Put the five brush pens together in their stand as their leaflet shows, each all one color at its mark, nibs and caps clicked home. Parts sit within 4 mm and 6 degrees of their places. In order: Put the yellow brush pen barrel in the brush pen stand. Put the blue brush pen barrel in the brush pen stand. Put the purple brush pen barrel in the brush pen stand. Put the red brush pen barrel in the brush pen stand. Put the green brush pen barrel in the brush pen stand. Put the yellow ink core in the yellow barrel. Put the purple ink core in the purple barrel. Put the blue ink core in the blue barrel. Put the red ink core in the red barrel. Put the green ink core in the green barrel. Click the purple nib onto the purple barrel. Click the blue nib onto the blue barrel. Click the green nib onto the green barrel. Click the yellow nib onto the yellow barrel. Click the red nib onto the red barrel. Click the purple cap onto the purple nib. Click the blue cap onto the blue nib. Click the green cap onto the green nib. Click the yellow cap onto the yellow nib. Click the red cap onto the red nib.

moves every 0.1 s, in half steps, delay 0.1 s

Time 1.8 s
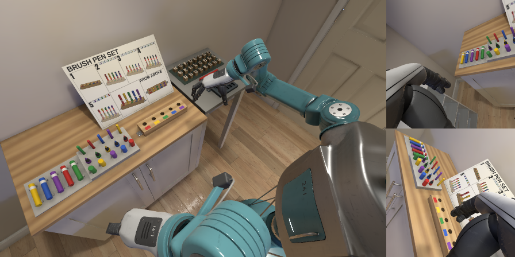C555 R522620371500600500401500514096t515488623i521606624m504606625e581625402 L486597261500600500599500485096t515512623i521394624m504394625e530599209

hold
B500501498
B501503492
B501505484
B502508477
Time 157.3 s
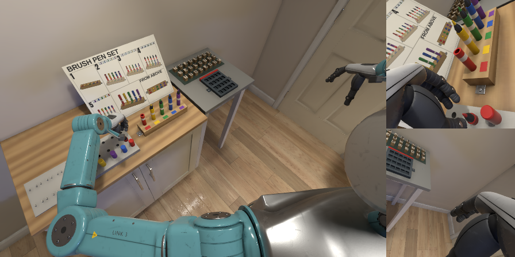C555 R638605377500600500488499599096t515488623i521606624m504606625e686607324 L434660356500600500493500400025t515473624i524434626m507433625e445613263

L500514500
L500530500502500501500
L502538501
L500536500
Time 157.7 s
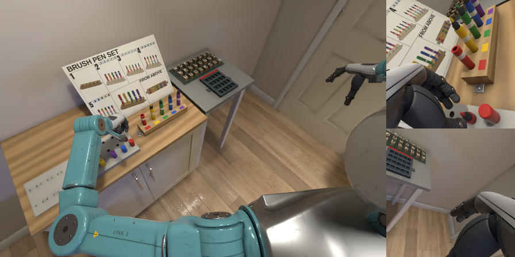C555 R638605377500600501488499599096t515488623i521606624m504606625e686607324 L434663356500600500493500400025t515473624i524434626m507433625e446614263

L500538500
L500536500t500497500i500504500m500503500
L500524500t500495500i500506500m500505500
L500512500i500507500m500505500
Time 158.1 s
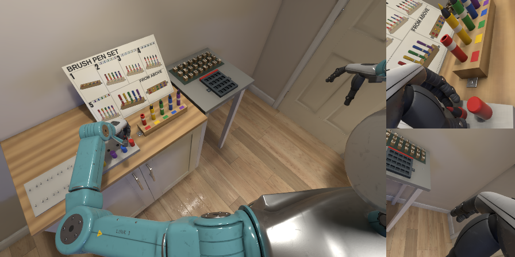C555 R638605377500600500488499599096t515488623i521606624m504606625e686607324 L434671356500600500493500400024t515473624i524434626m507434625e447618263

L500506500t500496500i500507500m500506500
Lt500496500i500507500m500506500
Lt500501500i499502499m500506500
Lt501493498i499505498m499503498
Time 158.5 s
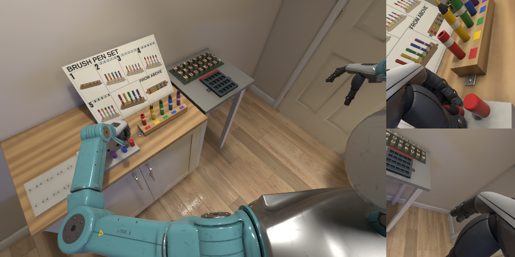C555 R638605377500600501488499599096t515488623i521606624m504606625e686607324 L434672356500600500493500400013t515469625i525442626m507440626e447619263

Lt502485495i498507497m499505496
Lt502479492i498510496m499507495
L500498500t502480493
L500488500i498511496m500509496
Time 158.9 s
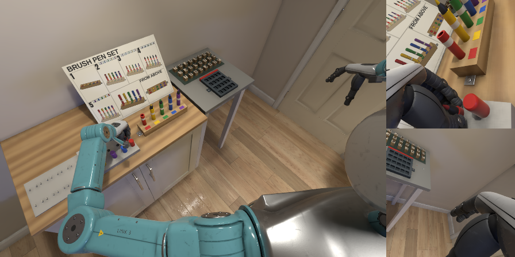C555 R638605377500600500488499599096t515488623i521606624m504606625e686607324 L434672356500600500493500400011t515467624i524442626m506441625e447619263

L500472500t502485496i498509497m500508497
L504448505t502488497i498508498m500506498
L509432512
L526426528t502487496
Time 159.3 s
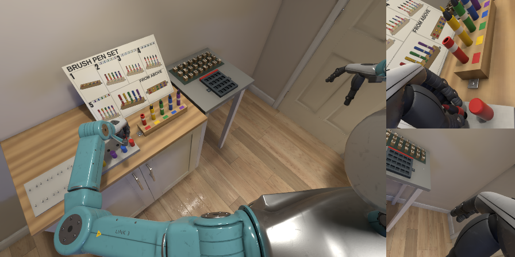C555 R638605377500600500488499599096t515488623i521606624m504606625e686607324 L435667357500600500493500400011t515467624i524443626m507441625e446616263

L540430543
L547434551
L549440555503500499500
L555460561
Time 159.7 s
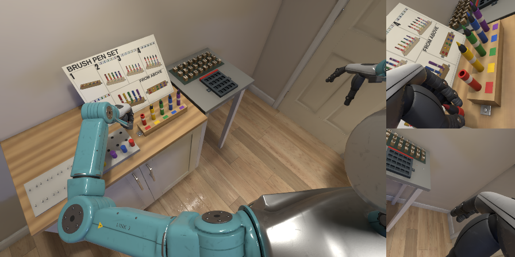C555 R638605377500600500488499599096t515488623i521606624m504606625e686607324 L442652365500600500493500400011t514467624i524443626m507441625e447615271

L557484562
L538496542
hold
L500500500502500501500
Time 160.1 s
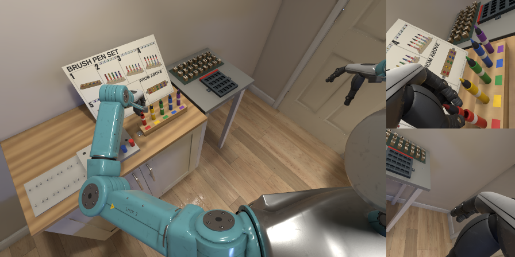C555 R638606377500600500488500599096t515488623i521606624m504606625e686607324 L453646376500600501493501400011t514467624i524443626m507441625e452617283

hold
hold
L497506501501500498500
L497510501502500497500
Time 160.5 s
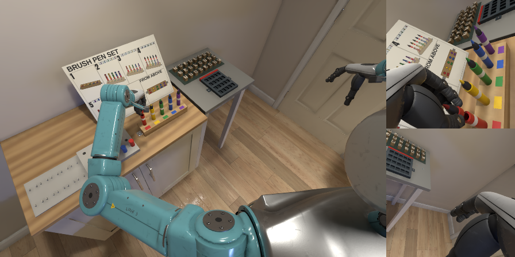C555 R638605377500600501488499599096t515488623i521606624m504606625e686607324 L453646376500600502493502400011t514467624i524443626m507441625e452618283

L498512499503500495500
L498510499
L498512499
L500512500
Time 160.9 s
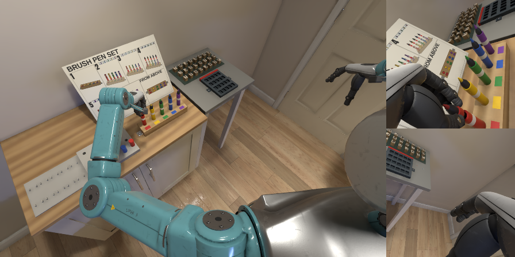C555 R638605377500600500488499599096t515488623i521606624m504606625e686607324 L452648376503600503493503400011t514467624i524443626m507441625e452619282

L502512501
L500512500
L500512500
L500512500
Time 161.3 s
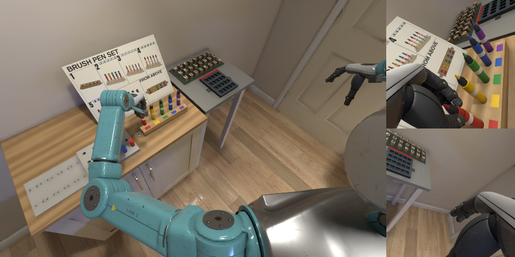C555 R638605377500600500488499599096t515488623i521606624m504606625e686607324 L452651376502600503493503400011t514467624i524443626m507441625e452619281

L500514500
L500518500t503485495i498509496m499507497
L499500502500500500500t503482494i498510496m499508496
L500500500t503481494
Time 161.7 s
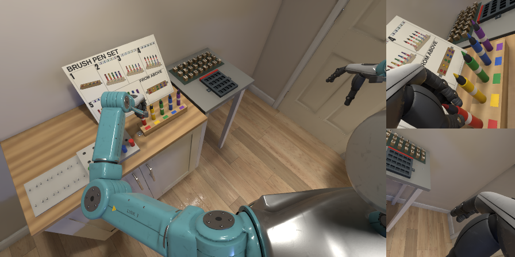C555 R638605376500600501488499599096t515488623i521606624m504606625e686607324 L452652377502600504493504400010t515467624i524443626m507441625e452620281

Lm499509496
Li497510496
hold
hold
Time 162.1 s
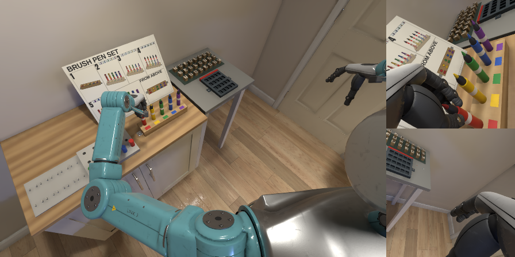C555 R638605376500600501488499599096t515488623i521606624m504606625e686607324 L452652377502600504493504400010t515467624i525443626m506441625e452620281

L498494499498500499500
L498488499
L500488500t503485495i498509497m500507498
Lt503487496i498508497m501506498
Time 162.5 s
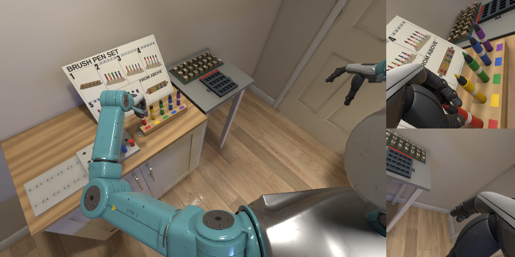C555 R638605377500600500488499599096t515488623i521606624m504606625e686607324 L452651376503600503493503400010t514467624i524443626m505441625e452619281

hold
Lt502487496
Lt501490497i499506498m500504498
L500506500t500497499i500502499m500502499
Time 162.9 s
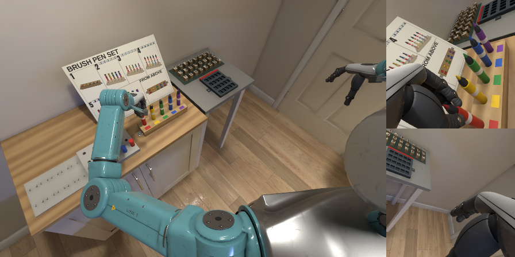C555 R638605377500600501488499599096t515488623i521606624m504606625e686607324 L452650376503600503493503400011t515467624i524442626m507441625e452619282

L500512500t500501500i500499500m499500500
L500510500t500501500i500499500m500499500
Lt500501500i499498500m500498500
L500500500t500502500i500497500m500497500
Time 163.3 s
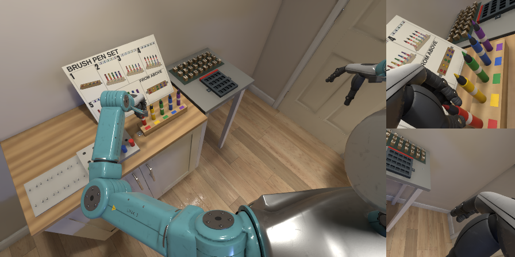C555 R638605377500600500488499599096t515488623i521606624m504606625e686607324 L452652376503600503493503400014t515469624i524441626m506440626e452620281

L500492500t500505500i500493500m500494500
L500464500i500492500
L495438493t500501500i500497500m500498500
L479440468500494500500t501501500i500497500m500498500
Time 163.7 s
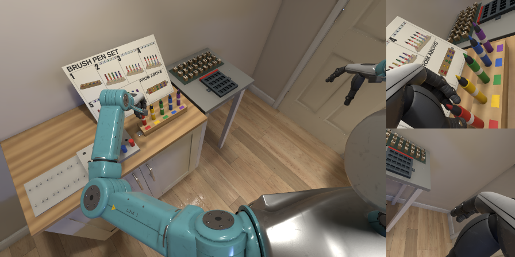C555 R638605377500600500488499599096t515488623i521606624m504606625e686607324 L452650376503600503493503400022t515472624i524436626m506435626e452619282

L462464440499488502500
L453500424497486501500
L452530423497486501500t500501500
L452544425497486501500
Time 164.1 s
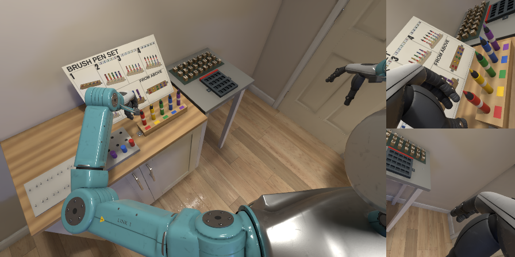C555 R638605377500600500488499599096t515488623i521606624m504606625e686607324 L447640368502600503499503400026t515474624i524432626m507433626e446613271

L453548428499486502500e475416413
L460546432499488502500e480352438
L464544437497490501500e494338469
L457544433498486499500e506382490
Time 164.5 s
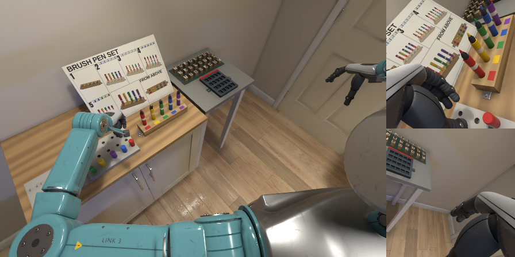C555 R638605376500600501488499599096t515488623i521606624m504606625e686607324 L436651350500600502509502400027t515474624i524432626m507432626e441594254

L453550428498486499500e510424490
L461536442497488501500e508458490
L482516471
hold
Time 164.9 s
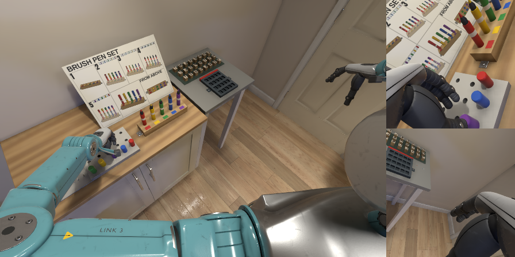C555 R638605377500600500488499599096t515488623i521606624m504606625e686607324 L427660337500600501519501402027t515474624i524432626m507432626e443575252

L500502500500500500500
hold
hold
L501508503
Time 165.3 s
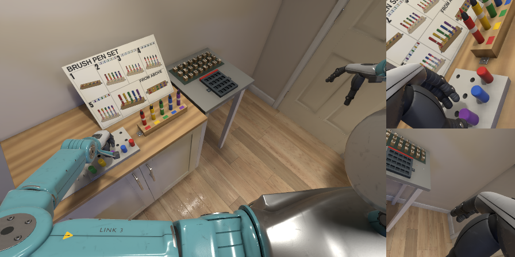C555 R638605377500600500488499599096t515488623i521606624m504606625e686607324 L427660336500600500520500402027t515474624i524432626m507432626e443575252

L501522503
L501532503
L499534502i500502500m500501500
L500528500t500495500i500507500m500506500
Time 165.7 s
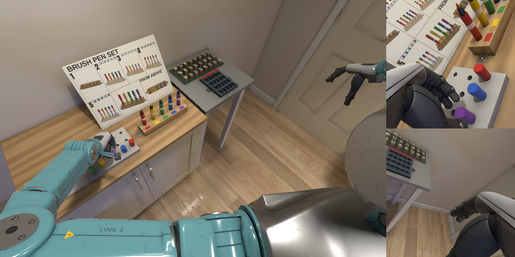C555 R638605377500600500488499599096t515488623i521606624m504606625e686607324 L427664336500600500520500402027t515474624i524432626m507432626e442578252

L500518500
L500508500i500507499m500506499
Lt500496500i500507499m500506499
Lt500499500i500506500m500505500
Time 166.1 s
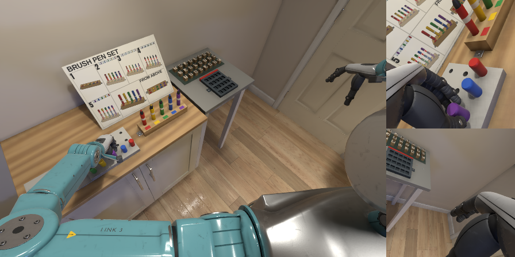C555 R638605377500600500488499599096t515488623i521606624m504606625e686607324 L427668336500600500520500402018t515470624i524438626m507438626e442582252

Lt500497499i499501499m500501499
Lt501488497i498503498m499503498
Lt502481494i498506497m499506496
L500500500500502500500t502481493i498509497m499508496
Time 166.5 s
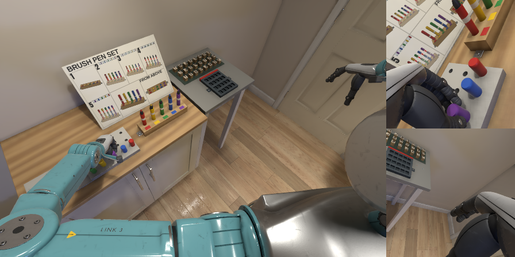C555 R638605377500600501488499599096t515488623i521606624m504606625e686607324 L427668336500600500520500402014t515470624i524441625m506440625e442582252

Lt502482494i499510497m500509496
Lt501483494
Le499510493
L499494502i498509497
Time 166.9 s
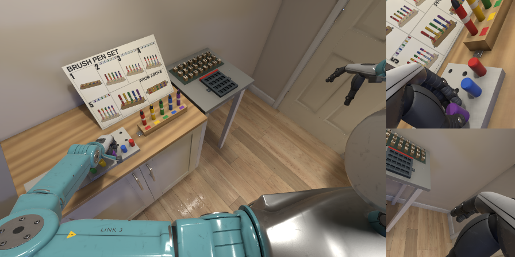C555 R638605377500600500488499599096t515488623i521606624m504606625e686607324 L427668336500600500519500402012t516467624i524441625m506440625e442582252

L505462507
L513430514
L532420534
L548430554e496526507
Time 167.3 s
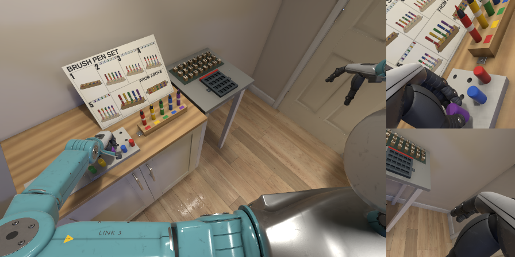C555 R638605377500600500488499599096t515488623i521606624m504606625e686607324 L428661338500600500519500402012t515468624i524442625m507440625e442579251

L555442565
L558448569
L559450567e507634550
L559450567
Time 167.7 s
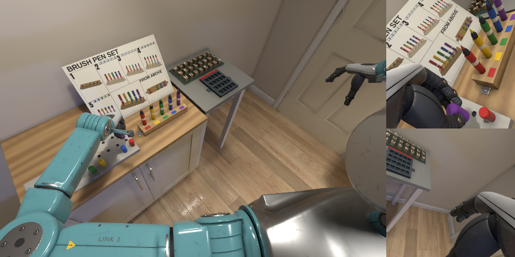C555 R638605377500600500488499599096t515488623i521606624m504606625e686607324 L439648350500600500519500402012t515468624i524442625m507440625e441593254

L561452571502500501500
L565458573
L565470576
L567484576
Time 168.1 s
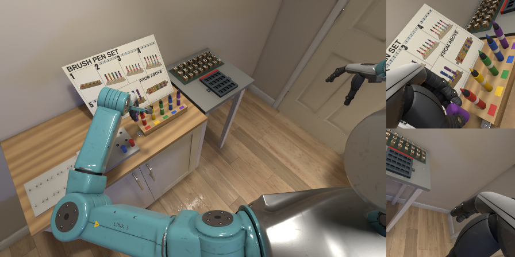C555 R638605377500600501488499599096t515488623i521606624m504606625e686607324 L452637365500600501519501402012t515468624i524442625m507440625e446612273

L569494577
L570500580
L570500580
L568500579
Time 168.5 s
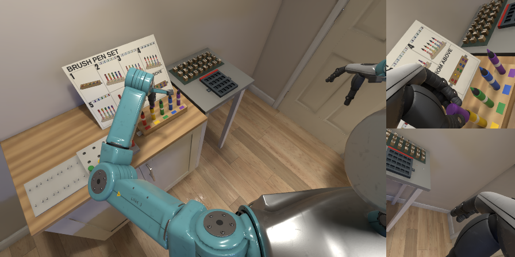C555 R638605377500600501488499599096t515488623i521606624m504606625e686607324 L465635380500600501519501402012t515468624i524442625m507440625e457616293

L569500577
L569502577
L568502579
L564502575
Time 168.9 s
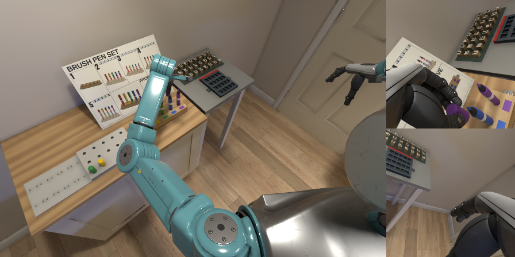C555 R638605377500600501488499599096t515488623i521606624m504606625e686607324 L482635399500600500519500402012t515468624i524442625m507440625e470615310

L541502546
hold
hold
L497500498503500499500
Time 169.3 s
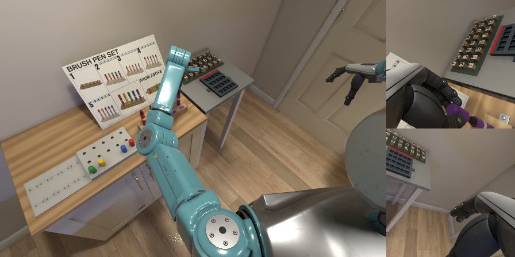C555 R638606377500600500488500599096t515488623i521606624m504606625e686607324 L491635409500600501519501402012t515468624i524442625m507440625e480611318

hold
hold
L501514503503500499500
L500526504504500497500
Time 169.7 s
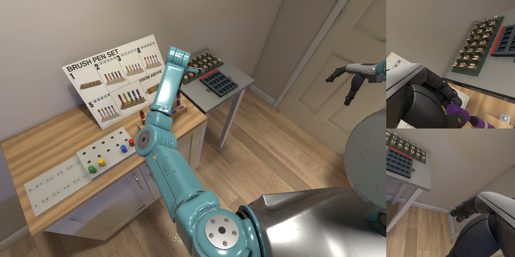C555 R638605377500600500488499599096t515488623i521606624m504606625e686607324 L490635409500600502519502402012t515468624i524442625m507440625e480612317

L499534502
L500534500
L500530500
L500524500
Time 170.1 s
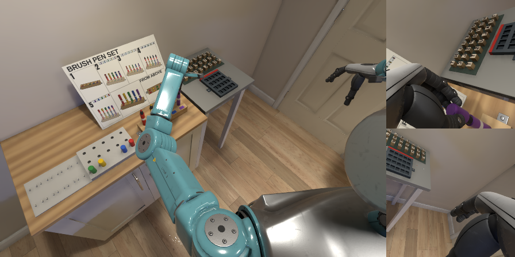C555 R638605377500600500488500599096t515488623i521606624m504606625e686607324 L490641410501600503519503402012t515468624i524442625m507440625e479615316

L500520500
L500516500
L500512500500500500500
hold
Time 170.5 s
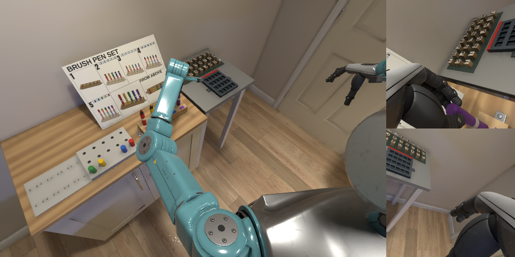C555 R638605376500600501488499599096t515488623i521606624m504606625e686607324 L491645410501600504519504402011t515467624i524442625m507440625e480617315

L500498500
L498488499
L500488500
L500492500
